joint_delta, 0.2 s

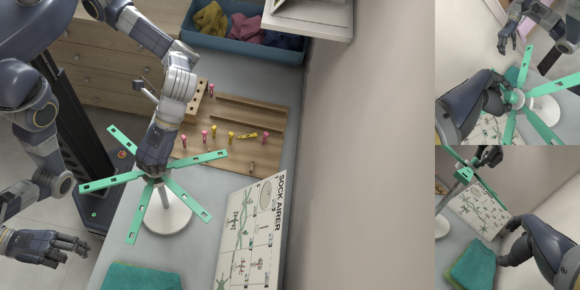R joints 105 19 -10 109 85 -108 -64, 255 -476 1048, 59 -2 -81, 80 21 57, 70, tips 15 4 125, 24 89 126, 6 89 125, -10 40 66, -21 39 60. L joints -23 77 -42 62 74 -92 -34, 388 -228 1131, 0 -1 -100, 31 95 -1, 12, tips 5 -27 124, 25 -64 126, 7 -45 70, -10 -41 63, -22 -40 56. Torso joints 625. Base. Camera 623 -575 1893, -10 50 -86, 97 25 3

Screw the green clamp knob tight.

R500500500500500500500501t500500500i500500500m500500500r500500500l500500500 L500500500500500500499488t500486499i501514497m500500499r500500500l500500500 B500500500
